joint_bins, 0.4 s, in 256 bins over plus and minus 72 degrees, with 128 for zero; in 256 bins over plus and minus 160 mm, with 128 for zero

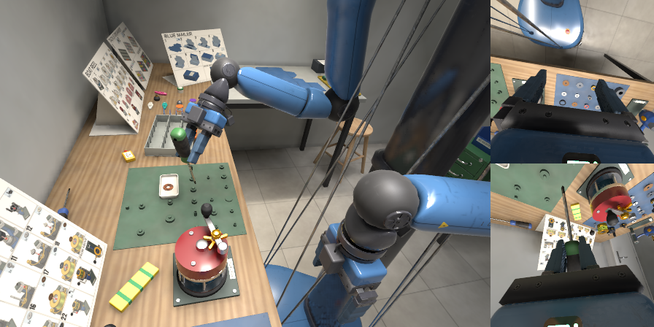R joints 8 -21 128 34 -82 -52, 402 -138 249, 46 49 -74, -72 69 0, 27. L joints -10 -47 141 0 -94 10, 159 202 192, 0 0 -100, 0 100 0, 94. Torso joints 845. Base. Camera 407 399 645, -22 -76 -61, -97 21 9

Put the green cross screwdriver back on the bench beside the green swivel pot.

128 139 119 94 103 142 0 128 128 128 128 128 128 255 128 128 128 128
